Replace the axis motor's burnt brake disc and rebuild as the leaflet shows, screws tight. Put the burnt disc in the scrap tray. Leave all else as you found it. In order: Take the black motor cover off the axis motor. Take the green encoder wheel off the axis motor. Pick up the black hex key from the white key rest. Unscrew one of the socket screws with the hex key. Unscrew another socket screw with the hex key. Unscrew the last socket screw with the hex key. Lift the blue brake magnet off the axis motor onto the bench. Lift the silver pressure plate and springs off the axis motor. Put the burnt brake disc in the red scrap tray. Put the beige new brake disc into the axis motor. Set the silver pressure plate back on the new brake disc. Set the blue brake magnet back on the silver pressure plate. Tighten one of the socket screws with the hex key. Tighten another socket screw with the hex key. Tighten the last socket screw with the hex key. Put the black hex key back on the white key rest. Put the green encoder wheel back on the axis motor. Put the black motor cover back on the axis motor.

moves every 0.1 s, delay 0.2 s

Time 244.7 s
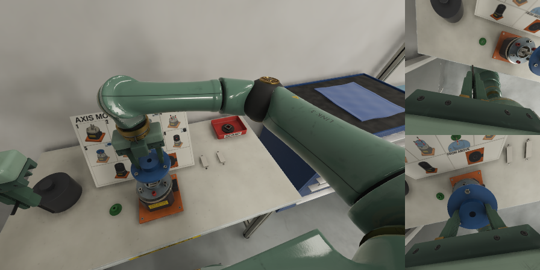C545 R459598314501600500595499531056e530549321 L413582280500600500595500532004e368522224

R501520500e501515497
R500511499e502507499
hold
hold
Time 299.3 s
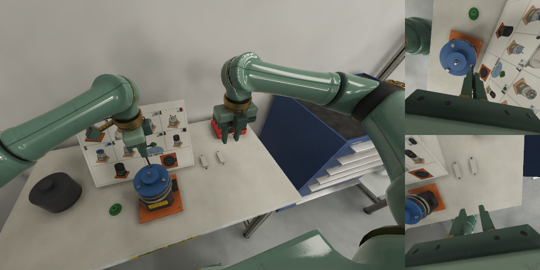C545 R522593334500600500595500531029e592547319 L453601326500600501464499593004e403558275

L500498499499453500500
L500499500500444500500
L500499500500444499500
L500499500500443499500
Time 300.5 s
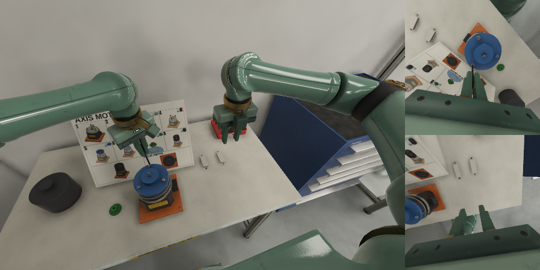C545 R522593334500600500595500531029e592547319 L453600326500600500445500417004e401539277

L501499499500443499500
L500499499500444499500
L499500499500443500500
L500500500499443500500
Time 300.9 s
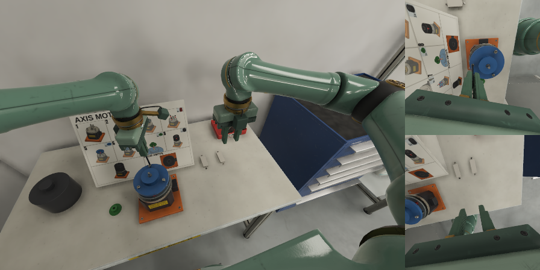C545 R522593334500600500595500531029e592547319 L453600326500600500524500403004e401532277

L500499500500443499500
L500499499500444499500
L500499499500443500500
L501500499499443500500e509480500
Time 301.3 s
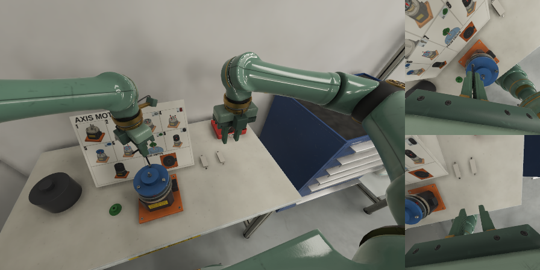C545 R522593334500600500595500531029e592547319 L453600326500600501587500450004e403525277

L500500499500444500500
L500499499500444499500
L500499499500443499500
L500500499500443500500
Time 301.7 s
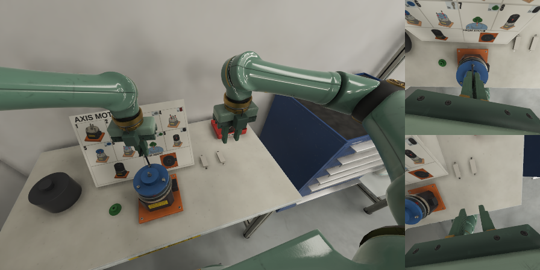C546 R522593334500600500595500531029e592547319 L453599326499600500598500519004e406519277

L500500499500450500500e506491500
L500499500500470500500
hold
hold
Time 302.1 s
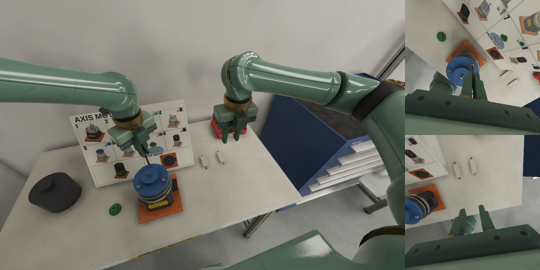C545 R522593334500600500595500531029e592547319 L453600326500600500557500582004e410513277

hold
hold
L501502499
L501504499
L501504499
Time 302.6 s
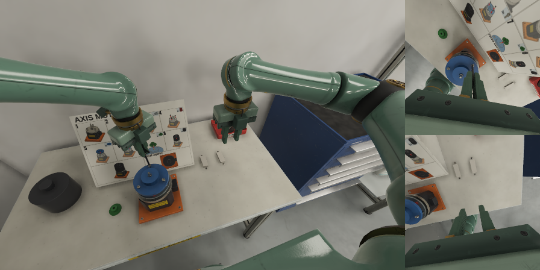C545 R522593334500600500595500531029e592547319 L453600326500600500556500583004e410513277

L500503500500507500500
L500501499500527500500
L499501500500546500500
L499500500500555500500
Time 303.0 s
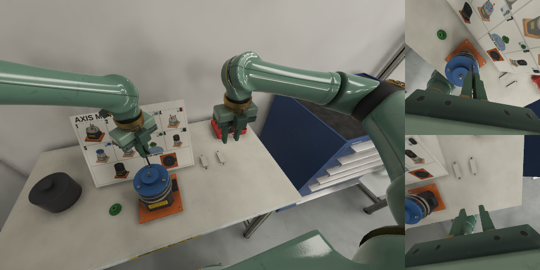C545 R522593334500600500595500531029e592547319 L453601326499600500569500573004e409516278

L499500500500557500500
L500500500500557500500
L500500500500557500500
L500500500500556500500
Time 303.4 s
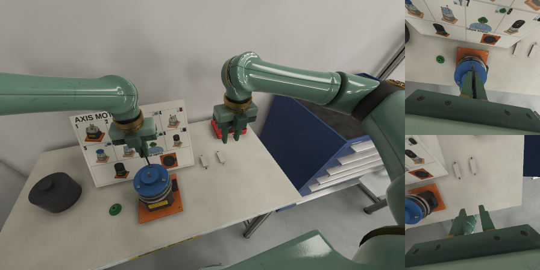C545 R522593334500600500595500531029e592547319 L453601326500600500600500501004e404524277

L500500500501557500500
L500500500501557500500
L500500500501556500500
L500500500500557500500
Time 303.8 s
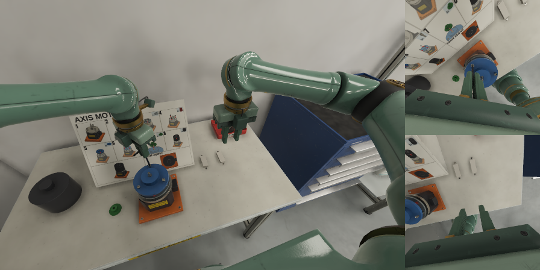C545 R522593334500600500595500531029e592547319 L453601326500600500569500428004e402531277

L500500500501557500500
L500500500501557500500
L500500500501556500500
L500500500501556501500
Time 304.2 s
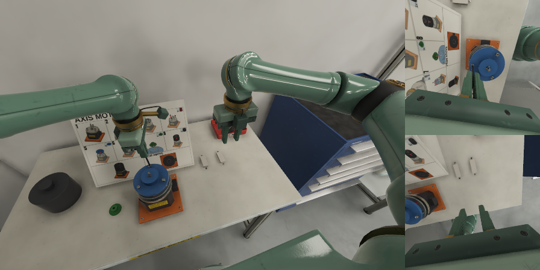C545 R522593334500600500595500531029e592547319 L453601326500600500494500400004e401538277

L500499500501557501500
L500499500501557500500
L500499500501556500500
L500500500501556500500
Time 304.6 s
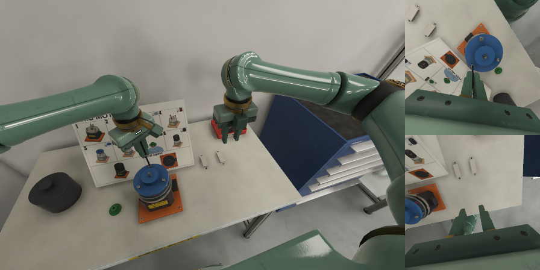C545 R522593334500600500595500531029e592547319 L453601326500600500423500436004e400545276

L500500500501557501500
L500500500501557501500
L499500500501557500500
L499500500501556500500
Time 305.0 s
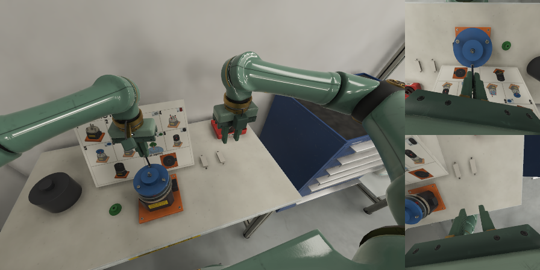C545 R522593334500600500595500531029e592547319 L453601326500600500401500513004e401551276

L499500500501556501500
L500500500501557501500
L499499501501550501500
L499497500501530500500
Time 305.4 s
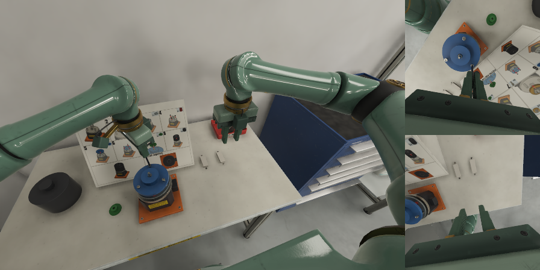C545 R522593334500600500595500531029e592547319 L453601326500600500433500574004e402555275

L499494500
L500494500500493501500
L501497499499470500500
L501499499499452499500
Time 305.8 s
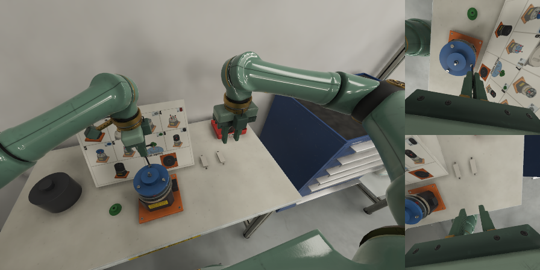C545 R522593334500600500595500531029e592547319 L453600326500600501464499593004e403558275

L500499499500445499500
L500499500500444500500
L500499499500443500500
L501499499500443499500
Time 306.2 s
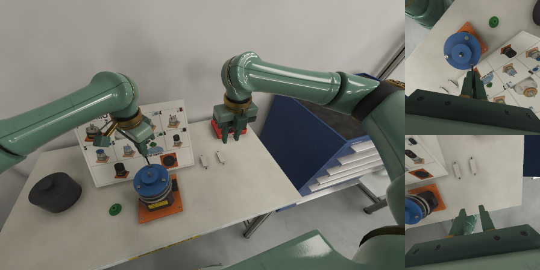C545 R522593334500600500595500531029e592547319 L453600326500600500414500550004e401553276

L500499499500443499500
L500499499499443499500
L500500500499444499500
L501500500499444500500
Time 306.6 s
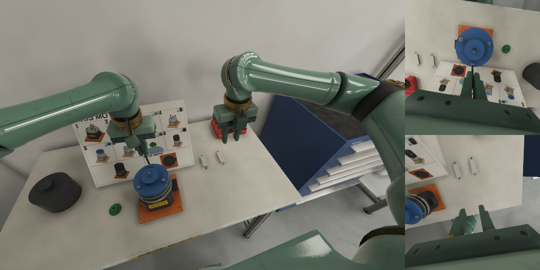C545 R522593334500600500595500531029e592547319 L453600326500600500408500461004e400544276

L501499499500443500500
L500499499500443500500
L499499499500443499500
L500500499499444499500
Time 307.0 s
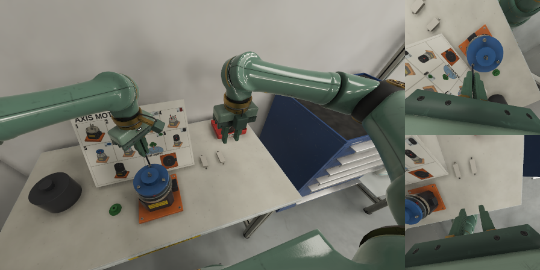C545 R522593334500600500595500531029e592547319 L453600326500600500466500406004e401537277

L500500499499443500500
L501500499500444500500
L501499500500443500500
L500499499500443499500
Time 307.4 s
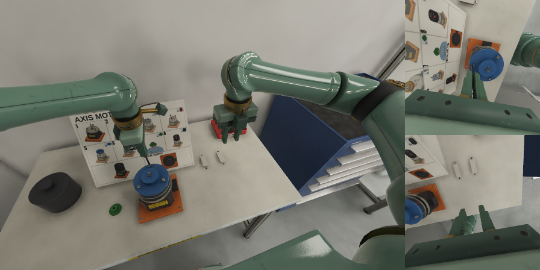C545 R522593334500600500595500531029e592547319 L453600326500600500545500410004e402531277

L500499500500443499500
L500499499500444499500
L500499499499443500500
L500500499499443500500
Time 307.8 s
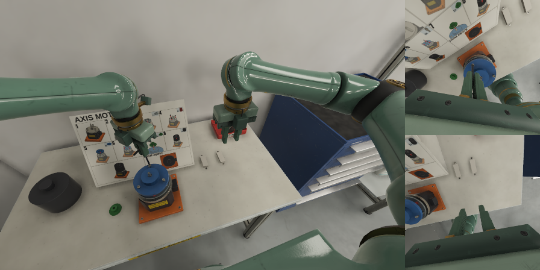C545 R522593334500600500595500531029e592547319 L453600326500600501596500471004e404524277

L500500500500443500500
L500499500500444500500e510480499
L500499499500443499500
L500499499500452500500
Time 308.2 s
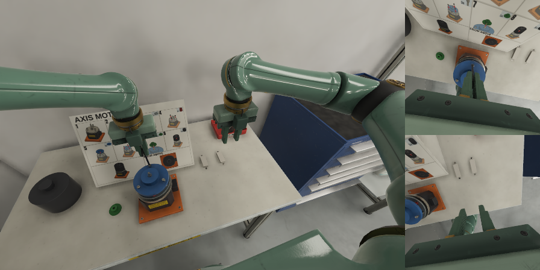C545 R522593334500600500595500531029e592547319 L453600326500600500586500550004e408517277

L500500499500473500500e502495499
hold
hold
hold
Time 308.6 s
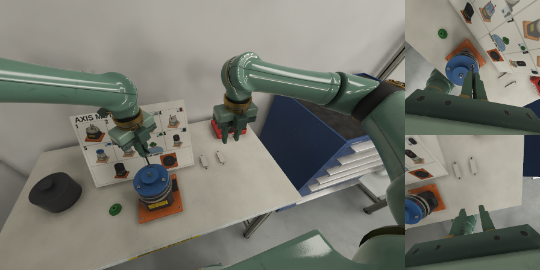C545 R522593334500600500595500531029e592547319 L453600326500600500556500583004e410514277

L500500500500500500500
L500502500
L500504500
L501504500
L501502499500508500500
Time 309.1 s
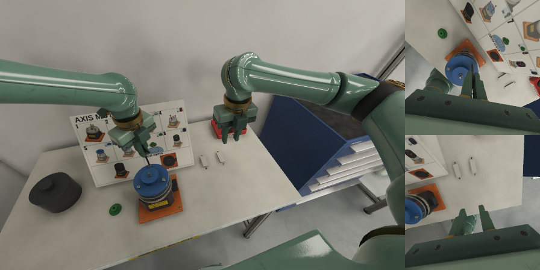C545 R522593334500600500595500531029e592547319 L453601326500600500556500583004e410514278

L500501500501529500500
L500500500500548500500
L500500500500556500500
L500500500500557500500
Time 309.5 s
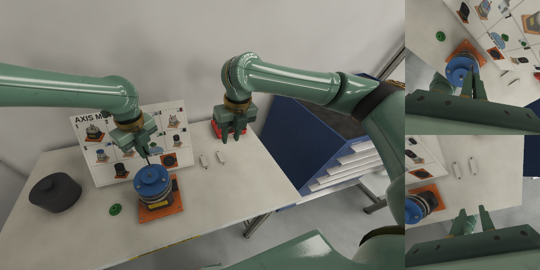C545 R522593334500600500595500531029e592547319 L453602326500600500576500565004e408518278

L500500500501557500500
L500500500501557500500
L500499500501557500500
L500499501500556500500
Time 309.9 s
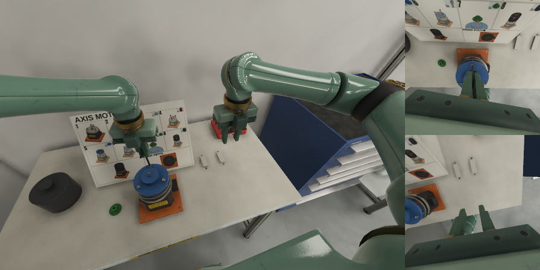C545 R522593334500600500595500531029e592547319 L453602326500600500599500489004e404526278

L500499501500556500500
L500499500501557500500
L500500500502557500500e495514498
L500500500501557500500
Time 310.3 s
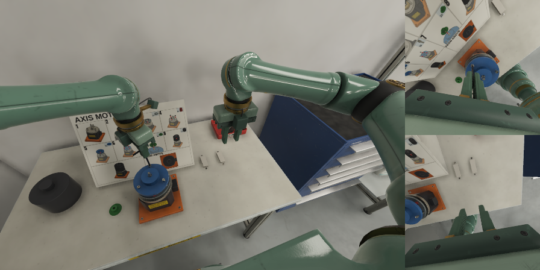C545 R522593334500600500595500531029e592547319 L453602326500600499560499420004e402533277

L500500500501557500500
L500500500501557500500
L500500500501556500500
L500499501501557500500
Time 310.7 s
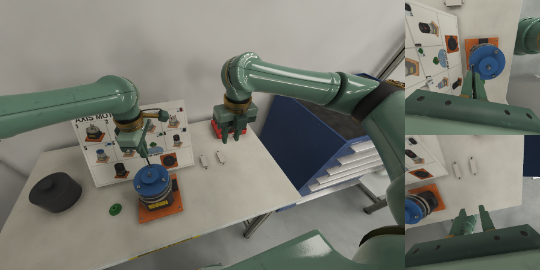C545 R522593334500600500595500531029e592547319 L453602326500600500482500402004e401539277

L500499501501556500500
L500499501501556500500
L500500500502557501500
L500500500502557501500
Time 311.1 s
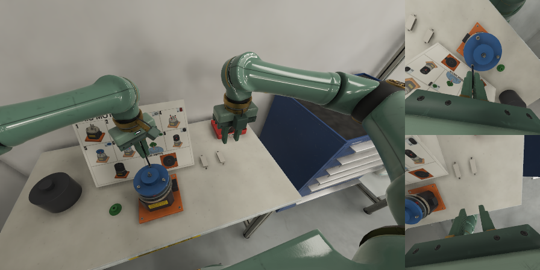C545 R522593334500600500595500531029e592547319 L453602326500600499416500446004e401546276

L500500500501557500500
L499500501501557500500
L499500500501556500500
L500500500501557501500
